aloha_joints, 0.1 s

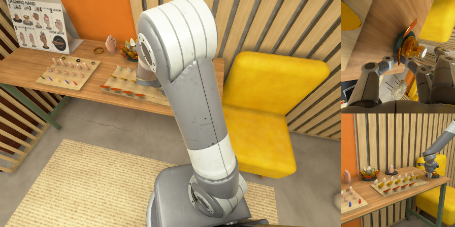R joints -31 25 -14 119 -66 70 117, 517 -43 63, 8 -72 -69, 6 -69 72, 0, tips 0 -12 175, 30 99 175, 0 8 178, -30 97 176. Torso joints 569. Base. Head -10 56. Camera 10 144 681, 55 -10 -83, -17 -98 0
[-0.550, 0.435, -0.239, 2.075, -1.157, 1.215, 2.046, 0.00, 0.000, -0.012, 0.175, 0.030, 0.099, 0.175, 0.000, 0.008, 0.178, -0.030, 0.097, 0.176, 0.569, 0.000, 0.000, 0.000, -0.175, 0.976]

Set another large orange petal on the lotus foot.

[-0.548, 0.441, -0.239, 2.077, -1.158, 1.207, 2.053, 0.00, 0.000, -0.003, 0.171, 0.030, 0.099, 0.175, 0.000, -0.005, 0.172, -0.030, 0.098, 0.176, 0.569, 0.000, 0.000, 0.000, -0.177, 0.976]
